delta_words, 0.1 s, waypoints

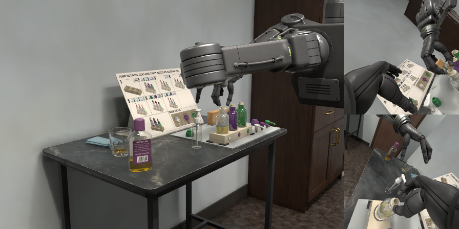R 195 235 1354, -3 100 -7, -95 -5 -32, 24, tips 13 21 105, 20 57 105, 6 58 106, -9 35 54, -19 34 48. L 84 177 1283, -7 77 64, 9 64 -76, 80, tips 13 7 104, 18 -86 105, 3 -85 106, -11 -86 103, -24 -86 87. Base. Camera 397, 0 20 98, 100 1 0

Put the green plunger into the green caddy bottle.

R up 15 tipaway 0 open 1t500500500i500500500m500501500r500499501l500500500 L right 0 tipaway 0 close 1t501500500i500500500m500500500r500500500l500500500 B500500500
